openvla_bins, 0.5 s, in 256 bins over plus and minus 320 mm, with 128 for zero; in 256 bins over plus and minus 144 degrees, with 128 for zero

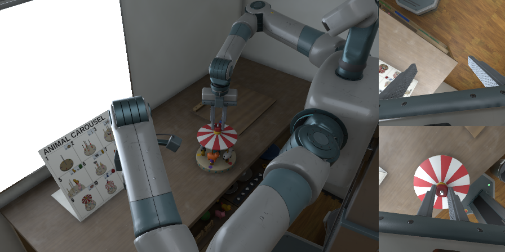R 114 0 1373, 1 77 64, 100 6 -8, 28. L -112 180 828, 1 77 64, 6 63 -77, 128. Base. Camera 1818, -1 -77 -63

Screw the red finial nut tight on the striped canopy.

128 128 128 128 121 123 87 128 128 128 128 128 128 255 128 128 128
